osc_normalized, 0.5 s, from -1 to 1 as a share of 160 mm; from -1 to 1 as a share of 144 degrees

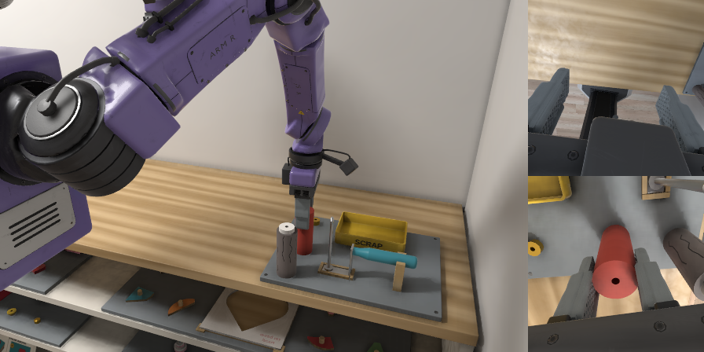R 508 -344 83, 0 0 -100, -99 -17 0, 39. L 599 15 380, 0 0 -100, 0 -100 0, 94. Base. Camera -238 -583 537, 83 37 -42, 40 -92 -1

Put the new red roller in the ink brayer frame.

[0.000, -0.003, 0.217, 0.000, 0.001, -0.025, 0.37, 0.000, 0.000, 0.000, 0.000, 0.000, 0.000, -1.00, 0.000, 0.000, 0.000]
